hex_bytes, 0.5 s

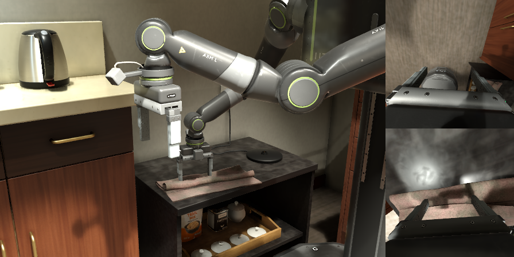R 7 599 1331, 1 100 0, 94 -1 35, 106. L -70 257 730, 0 100 0, -56 0 83, 110. Camera 1083, 0 30 95, 100 0 0

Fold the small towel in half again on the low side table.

5A780F7C68008008000858017FB801800800800000
